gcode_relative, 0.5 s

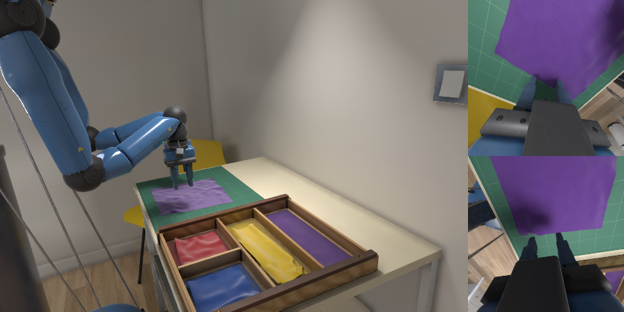R 419 -44 886, 0 0 -100, 100 -1 0, 40. L 462 149 860, 0 -1 -100, -94 -34 0, 40. Base. Camera 195 -1021 1286, 37 88 -31, 91 -41 -7

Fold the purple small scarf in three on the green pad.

T2 G91 G1 X-29.1 Y3.8 Z6.8 A0.4 B0.0 C-17.0 S40.2
